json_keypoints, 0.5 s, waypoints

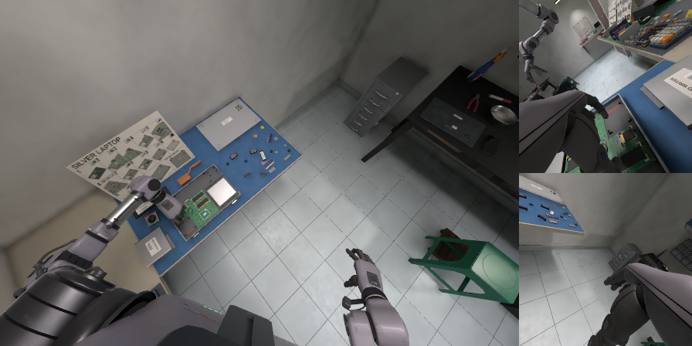R 231 -330 976, 0 0 -100, 100 0 0, 96, tips 15 -12 123, 26 105 124, 5 106 125, -16 106 122, -40 102 103. L 198 422 865, 0 -3 -100, 43 90 -3, 43, tips 15 -7 120, 24 -86 122, 5 -43 74, -11 -40 66, -27 -37 59. Base. Head 19 69. Camera 213 18 1709, 34 12 -93, 32 -95 0
{"right": {"points": [230.5, -330.2, 1096.3, 172.5, -330.1, 976.2, 288.5, -329.8, 976.3], "thumb": [15.0, -12.0, 123.1], "index": [25.9, 105.4, 124.4], "middle": [5.0, 106.3, 125.3], "ring": [-16.1, 106.2, 121.7], "little": [-39.7, 102.0, 103.2]}, "left": {"points": [198.1, 425.6, 984.6, 211.4, 450.8, 863.8, 184.5, 393.6, 865.5], "thumb": [15.0, -6.8, 120.4], "index": [24.2, -86.5, 121.8], "middle": [5.0, -43.5, 74.1], "ring": [-11.3, -39.9, 65.6], "little": [-27.0, -37.3, 59.1]}, "base": [0.0, 0.0, 0.000], "head": [0.328, 1.200]}

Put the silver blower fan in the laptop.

{"right": {"points": [230.4, -329.9, 1096.3, 172.4, -330.1, 976.3, 288.4, -329.8, 976.3]}, "left": {"points": [139.1, 562.5, 969.8, 155.2, 588.0, 849.4, 121.0, 534.9, 850.2], "thumb": [14.6, -6.8, 120.5], "index": [24.0, -86.5, 121.6], "middle": [5.0, -43.5, 74.2], "ring": [-11.5, -40.1, 65.0], "little": [-27.3, -37.5, 58.6]}, "base": [0.1, 0.0, 0.000]}
